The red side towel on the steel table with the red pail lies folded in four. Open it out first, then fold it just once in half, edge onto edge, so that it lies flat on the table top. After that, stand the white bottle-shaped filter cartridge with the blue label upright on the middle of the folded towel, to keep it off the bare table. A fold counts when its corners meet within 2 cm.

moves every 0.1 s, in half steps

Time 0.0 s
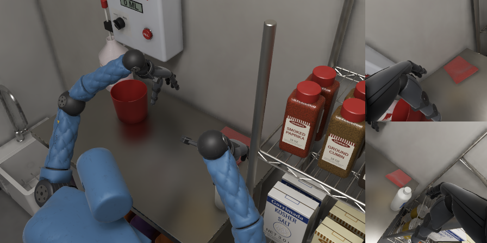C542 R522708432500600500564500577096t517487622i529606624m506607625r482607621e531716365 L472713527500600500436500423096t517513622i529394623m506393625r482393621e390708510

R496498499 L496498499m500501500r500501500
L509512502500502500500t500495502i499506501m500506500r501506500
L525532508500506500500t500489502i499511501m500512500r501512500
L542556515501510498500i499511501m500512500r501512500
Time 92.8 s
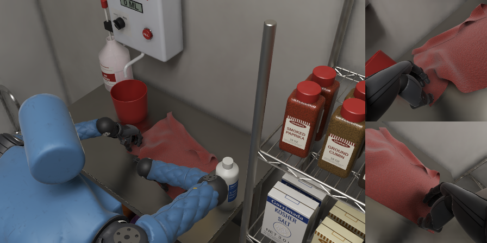C542 R475795485500600500582500558039t517520623i526575624m506575624r485576621e510720421 L431795539501600501438501422026t517474623i525432624m506431624r485430621e339750503

R470506464 L443506478499510502500t500502501i500499501
R470506464i500500501 L443506478499508502500
R471506466t500497501 L443506478499510502500
R471506466 L443506478499510502500
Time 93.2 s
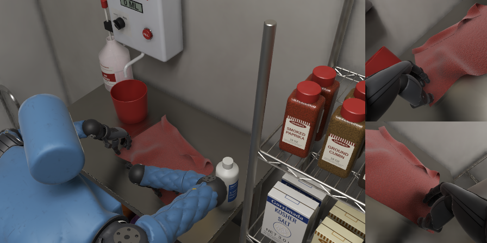C542 R469795478500600501582499558040t517519623i526575625m506576625r485576621e509721421 L419795535501600501432501426028t517475624i526430625m506430624r485430621e326744501

R469506466m500499500 L443506478499510502500t500503501
R469506466i500500499 L443506478499510502500
R471506466 L444506479497508503500t500503500
R475506468t499496500 L450506482499508504500t500503500i500501499
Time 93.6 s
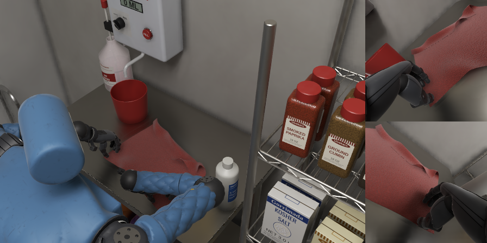C542 R463795472500600501581500558039t517519624i526575624m506575625r485576621e508723422 L407795532501600500427501431029t517476624i526431625m506430624r485430621e314735500

R484506479 L468506486
R493506489 L486506491499502502500
Rt500497501
Lm500501500
L497504495
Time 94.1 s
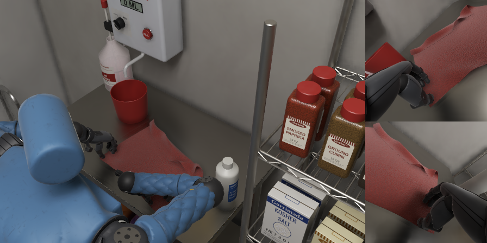C542 R461795471500600500582500558040t516518624i526575624m506575624r485576621e507724422 L405795531500600500426500433028t517476624i526431624m506431624r485430621e311731499

L498482496
L501456496
Rt500497500 L524448484501510498500t500499500
L550462466500522500500
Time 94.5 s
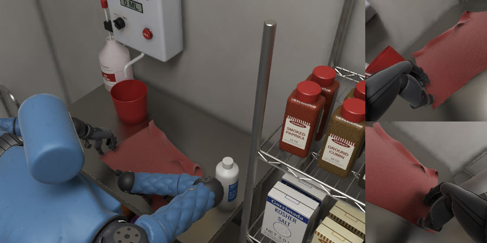C542 R461795471500600500582500558040t516518624i526575624m506575624r485576621e507724422 L405790530500600500426500433029t517477624i526431624m506431624r485430621e311729501

L569480456500530500500
L580492452500534500500
Rt501498500 L582498449500534500500e567546517
L581498448500534500500
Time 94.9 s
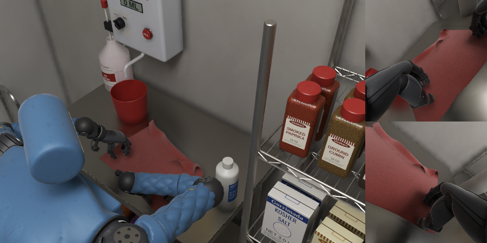C542 R461795471500600500582500558041t516518624i526575624m506575624r485576621e507724422 L423787519500600500411500455028t517476624i526431624m506431624r485430621e323739504

L579498449500534500500
L578498451501534498500
Rm500501501 L567498457501530498500
L554498464500524500500
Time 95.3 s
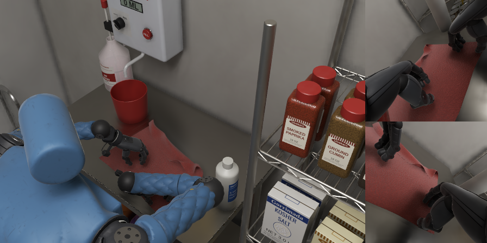C542 R461795471500600500581500558041t517518623i526575624m506575624r485576621e507724422 L440787509500600500402500479028t517476624i526431624m506431624r485430621e339746506

L532498477500514500500
hold
Rt501499501
hold
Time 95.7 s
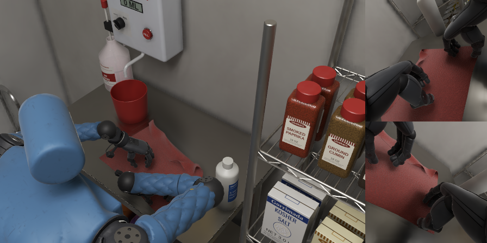C542 R461795471500600500581500558041t517518624i526575624m506575625r485576621e507724422 L444787507500600500401500485028t517476624i526431624m506431624r485430621e343747506

hold
Rt500499500 L500498497t509495500i501491501m500497501
Lt535480495i503471500m500478504r499491501
Rm500501500 Lt550460481i506442486m500456502r497467500
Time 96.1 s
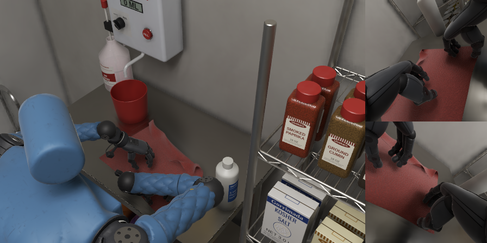C542 R461795471500600500581500558040t517518624i526575624m506575625r485576621e507724422 L444787507500600500401500485034t538467623i527414626m506420628r485426622e343747506

Lt543445465i507439474m500429483r495449493
Lt513440456i505459477m500441477r494440478
Lt489455466r496457476
Lt485475482i501492492m500487490
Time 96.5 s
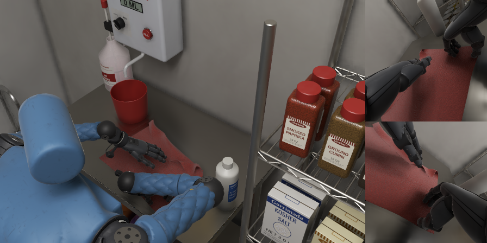C542 R461795471500600500581500558040t517518624i526575624m506575624r485576621e507724422 L444787507500600500401500485028t564402577i533362602m506353607r479362603e343747506

Rt501499500 Lt491492495m500494494r499491491
Rm500501501 L500498497499500502500t496497498m500495495r500497497
L508500491492500509500r500498498
L516504484482500519500i500499499
